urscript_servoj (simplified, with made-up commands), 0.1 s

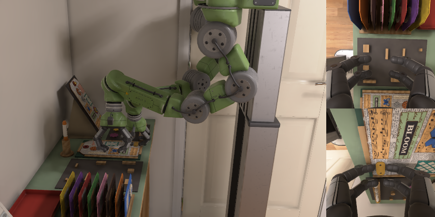R joints -34 -31 67 56 31 -128 78, 370 -79 10, 0 -31 -95, 100 1 0, 23, tips 18 -19 131, 18 19 131, -18 14 129, -18 -13 129. L joints -15 -32 76 63 106 142 -47, 425 186 104, 0 31 -95, 100 0 0, 37, tips 18 27 130, 18 -26 131, -18 -26 131, -18 26 131. Torso joints 732. Base. Camera 214 1317 727, 3 -93 -37, -100 -4 2
right: servoj([-0.5938, -0.5369, 1.1652, 0.9854, 0.5363, -2.2361, 1.3526])
right: rq_move(209)
right: set_thumb([0.018, -0.019, 0.131])
right: set_index([0.018, 0.019, 0.131])
right: set_middle([-0.018, 0.014, 0.129])
right: set_ring([-0.018, -0.013, 0.129])
left: servoj([-0.2531, -0.5665, 1.3282, 1.0926, 1.8562, 2.4739, -0.8151])
left: rq_move(180)
left: set_thumb([0.018, 0.027, 0.130])
left: set_index([0.018, -0.026, 0.131])
left: set_middle([-0.018, -0.026, 0.131])
left: set_ring([-0.018, 0.026, 0.131])
set_torso([0.732])
set_base([0.000, 0.000, 0.0000])

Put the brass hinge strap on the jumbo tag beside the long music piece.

right: servoj([-0.5931, -0.5438, 1.1855, 0.9855, 0.5490, -2.2577, 1.3621])
right: rq_move(208)
right: set_thumb([0.018, -0.020, 0.131])
right: set_ring([-0.018, -0.014, 0.129])
left: set_thumb([0.018, 0.026, 0.130])
left: set_index([0.018, -0.027, 0.131])
left: set_middle([-0.018, -0.027, 0.131])
left: set_ring([-0.018, 0.027, 0.131])
